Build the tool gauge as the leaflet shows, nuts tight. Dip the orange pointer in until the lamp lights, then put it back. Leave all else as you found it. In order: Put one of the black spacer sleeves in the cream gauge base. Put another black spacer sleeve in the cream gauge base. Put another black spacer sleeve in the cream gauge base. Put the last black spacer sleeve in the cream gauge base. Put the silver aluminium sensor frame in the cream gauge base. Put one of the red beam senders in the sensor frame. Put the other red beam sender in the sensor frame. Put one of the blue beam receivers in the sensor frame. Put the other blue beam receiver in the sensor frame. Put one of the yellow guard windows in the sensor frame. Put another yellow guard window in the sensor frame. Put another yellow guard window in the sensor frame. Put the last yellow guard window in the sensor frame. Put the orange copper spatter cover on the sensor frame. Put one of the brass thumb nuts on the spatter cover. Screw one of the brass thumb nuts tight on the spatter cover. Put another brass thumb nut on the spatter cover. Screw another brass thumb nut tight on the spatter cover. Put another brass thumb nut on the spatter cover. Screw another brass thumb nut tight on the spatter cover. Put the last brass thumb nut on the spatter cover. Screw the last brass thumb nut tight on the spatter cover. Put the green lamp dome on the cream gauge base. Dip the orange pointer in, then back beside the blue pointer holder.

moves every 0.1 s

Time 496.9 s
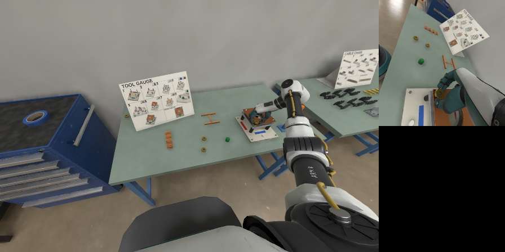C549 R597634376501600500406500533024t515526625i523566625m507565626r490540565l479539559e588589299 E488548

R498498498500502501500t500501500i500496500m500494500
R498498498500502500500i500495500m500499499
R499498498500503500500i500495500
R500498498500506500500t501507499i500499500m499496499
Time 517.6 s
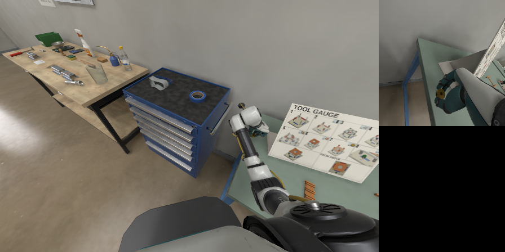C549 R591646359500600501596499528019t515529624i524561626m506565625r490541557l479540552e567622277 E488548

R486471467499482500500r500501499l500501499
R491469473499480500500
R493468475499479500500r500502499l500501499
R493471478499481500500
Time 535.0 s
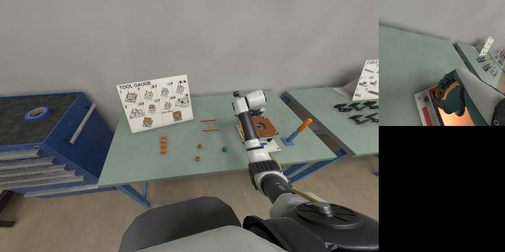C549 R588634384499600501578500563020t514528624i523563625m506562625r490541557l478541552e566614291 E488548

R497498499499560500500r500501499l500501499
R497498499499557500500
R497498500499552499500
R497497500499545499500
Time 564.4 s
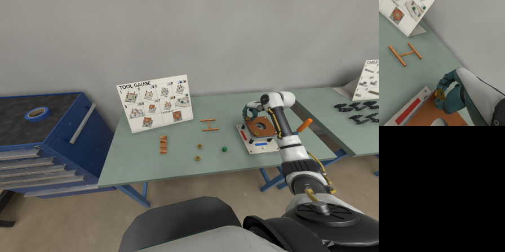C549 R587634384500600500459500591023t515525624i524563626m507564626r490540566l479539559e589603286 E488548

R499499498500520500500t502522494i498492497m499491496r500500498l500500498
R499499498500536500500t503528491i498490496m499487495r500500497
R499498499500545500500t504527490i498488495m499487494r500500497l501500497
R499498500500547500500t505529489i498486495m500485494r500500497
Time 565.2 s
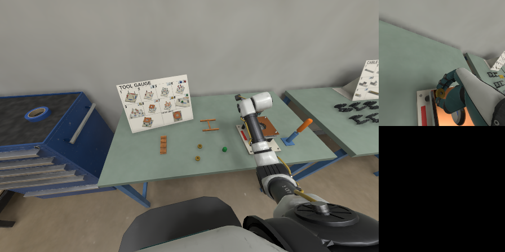C549 R587635384499600500554500584018t512530624i525561625m505564625r490540560l479540554e571614287 E488548

hold
Rm500482491r500501498l500501498
hold
R500498499500510500500
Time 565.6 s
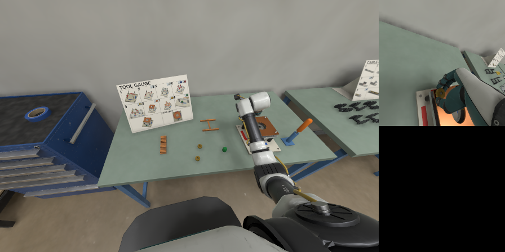C549 R587635384500600500555500583018t513530624i525561625m505564625r490541557l478541552e570614288 E488548

R500498499500527500500t508533485i496484493r500501499l500501499
R499498499500530500500
R499498499500518499500
Rt509533486r499501499
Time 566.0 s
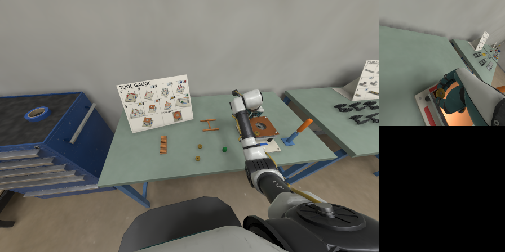C549 R587635384500600500578500563018t512530624i524561625m505564625r490542556l478542551e563614292 E488548

hold
hold
R500498498500518500500
R499498498500533500500
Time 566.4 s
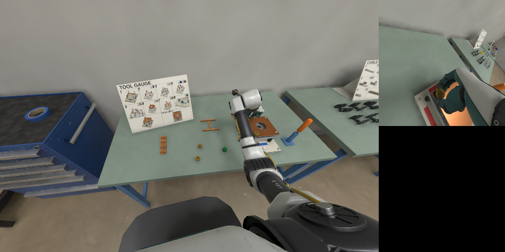C549 R587635384500600500583500556018t513529624i524562625m505563625r490542556l478542551e560613294 E488548

R499497498499527500500t510534485r500501500
R499497498
hold
hold
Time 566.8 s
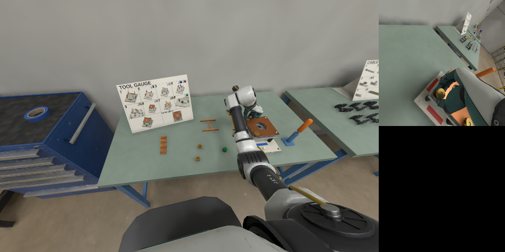C549 R587635384500600499594501535018t511530624i524562625m505564625r490543556l478542551e556611298 E488548

R500498497500518500500
R499498498500533499500t513533485i497483493
R499497498500528499500
hold
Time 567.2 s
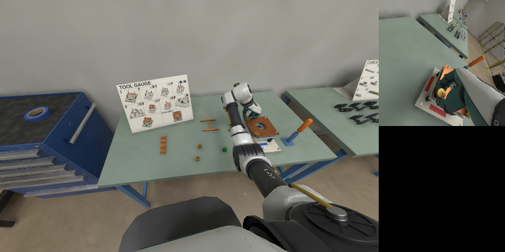C549 R587635384500600500600500509018t513530624i525561624m505565625r490543556l478542551e551606304 E488548

Rt507532486i496485494m500479490
hold
hold
R499498494499519500500t499526488m502479490
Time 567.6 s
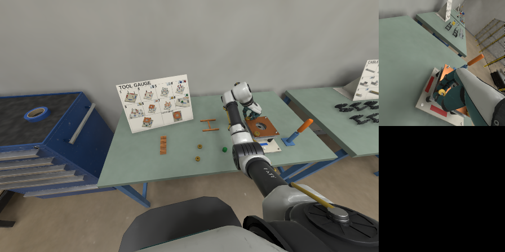C549 R588635384500600501600500505003t527542620i522558624m503564625r490543556l478542551e551605304 E488548

R497498493499534500500t493519490i499488495m502483492
R494497493499527500500t492512494i499487495m500483493
R493497494
R494497494499503501500t492514494i498486495m498481492
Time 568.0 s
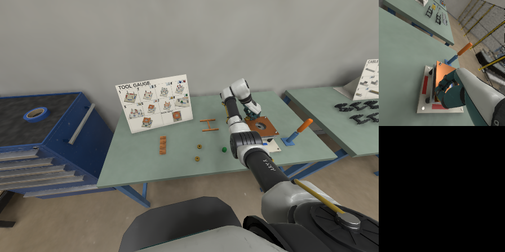C549 R588635384501600500596499473000t528550617i523556624m506561625r490543556l478542551e548597310 E488548

Rt492515493i497485494m499481491
Rm500480491
Rt493511495i497488495m501483492l500500501
Rt491494502i500500499m501495497r500500503
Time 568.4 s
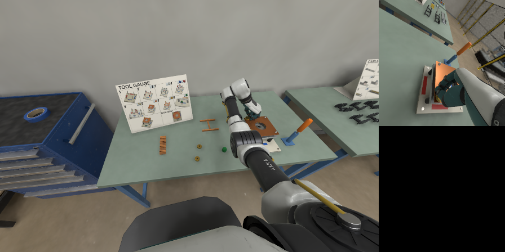C549 R588634384501600500596499472000t528551618i522555624m506559625r490543556l478542551e547596311 E488548

R492497495t490476506i501513501m500508499r500498504l501498504
R492496496t489470507i501514501m500513500r500497508l501497507
R493491496t488464508i501516502m500513501l501498506
R494487496t486465506i500508501m500507501r500499505
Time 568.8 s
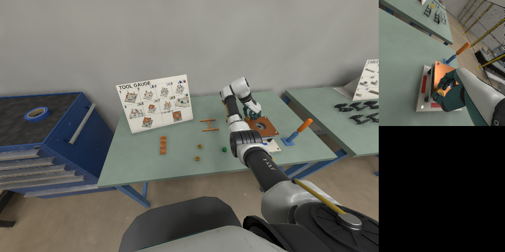C549 R587633384500600500596500472027t522528624i524569625m506571625r490540564l479539558e548596312 E488548

R499481498t489484500i500503500m500501500l500500502
R502477500t496501500
R502480500t500508500
R500485499
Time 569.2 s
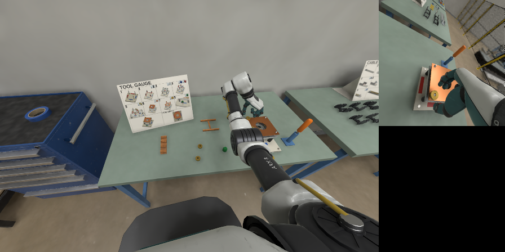C549 R588626384500600499596500472040t513517625i524572625m506573625r490540566l478539559e549594313 E488548

R498490499
hold
hold
hold
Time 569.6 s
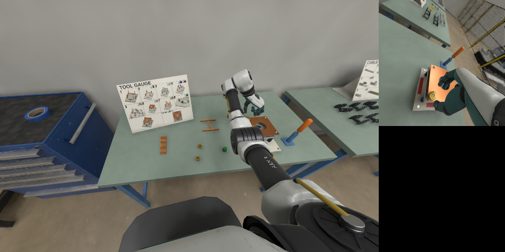C549 R587623384500600499596500472037t514521625i524572625m506573625r490540566l478539560e549593314 E488548

hold
R497489497501497500500t501495500i500505500m500505500
R494481496501494500500
R489486493500488500500
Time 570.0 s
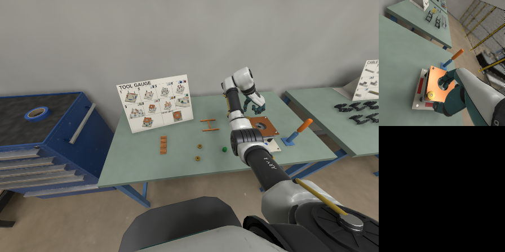C549 R586619383500600500598500478045t515517625i524577625m506577625r490540566l478539560e549595313 E488548

R484498491500483500500
R482505490500481500500
R481505491500480500500
R481505491500479500500
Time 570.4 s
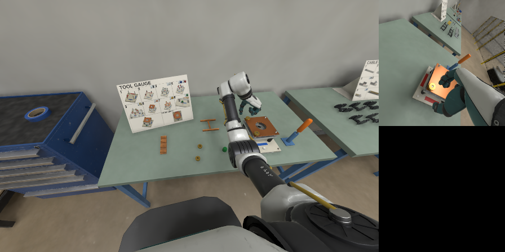C549 R579621380500600500600500505047t515516625i524577625m506578625r490540566l478539560e548604306 E488548

R481505490500479500500
R482504490500480500500
R481504491500480500500
R481505490500480500500
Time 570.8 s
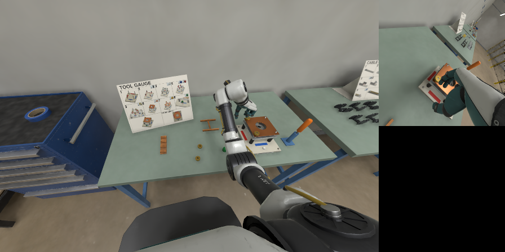C549 R572624377500600500594500534047t515516625i524577625m506578625r490540566l478539560e546613299 E488548

R482505490500480500500
R482505490500480500500
R481505491500480500500
R481505491500480500500
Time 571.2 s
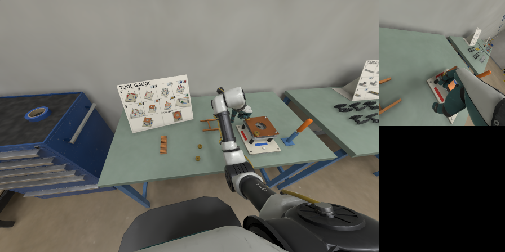C549 R565627374500600500581500559047t515516625i524577625m506578625r490540566l478539560e545619291 E488548

R481505491500480500500
R481505490500480500500
R481505490500480501500
R482504490500480501500
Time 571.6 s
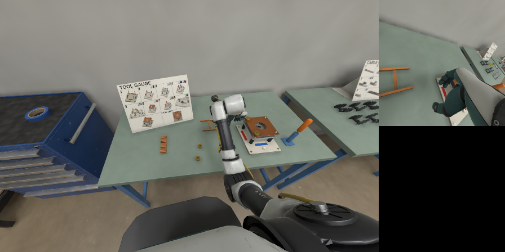C549 R557629370500600499561501579047t515516625i524577625m506578625r490540566l478539560e544623284 E488548

R482504491501480500500
R482505491501480500500
R481505491500480500500
R481505490500479500500
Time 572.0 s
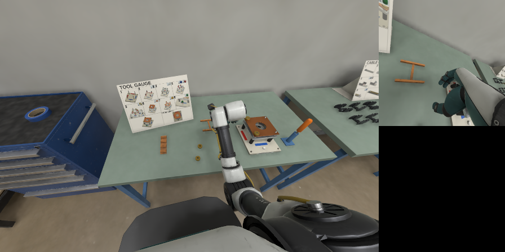C549 R550632367500600500536500593047t515516625i524577625m506578625r490540566l478539560e543627278 E488548

R481505490500479500500
R481505490500480501500
R481505491500480501500
R482505491500480500500
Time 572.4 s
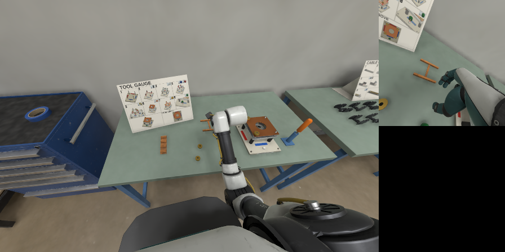C549 R543635364500600500508500600047t515516625i524577625m506578625r490540566l478539560e544629273 E488548

R482505491500480500500
R481505491500480500500
R481505491500479500500
R481505491500479500500
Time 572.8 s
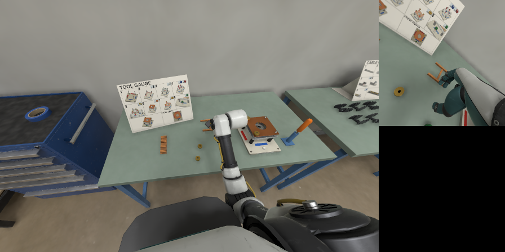C549 R535637360501600500479500598047t515516625i524577625m506578625r490540566l478539560e544630270 E488548

R481504491500480501500
R481505490500480501500
R482505490500480500500
R482505491500480500500
